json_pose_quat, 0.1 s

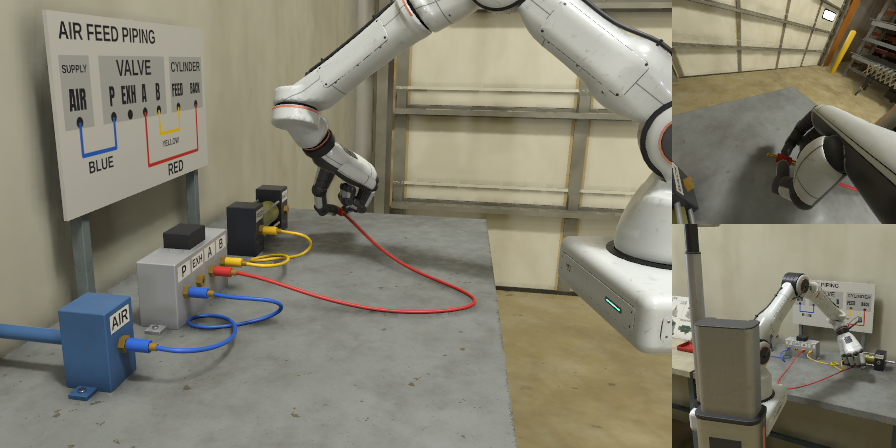R 546 -405 908, 12 -31 -94, -94 -34 -1, 0, tips 24 50 154, 26 80 156, 9 62 91, -14 59 81, -31 59 73. Camera 588 891 1232, -2 -97 -26, -100 2 1
{"arm": {"position": [0.546, -0.405, 0.908], "rotation": [0.095, 0.807, -0.566, 0.143], "gripper": 0.000, "thumb": [0.024, 0.050, 0.154], "index": [0.026, 0.080, 0.156], "middle": [0.009, 0.062, 0.091], "ring": [-0.014, 0.059, 0.081], "little": [-0.031, 0.059, 0.073]}}

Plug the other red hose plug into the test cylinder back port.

{"arm": {"position": [0.548, -0.407, 0.909], "rotation": [0.096, 0.806, -0.566, 0.143], "gripper": 0.001, "thumb": [0.027, 0.065, 0.147], "index": [0.028, 0.067, 0.149], "middle": [0.009, 0.063, 0.089], "ring": [-0.015, 0.060, 0.080], "little": [-0.030, 0.059, 0.072]}}
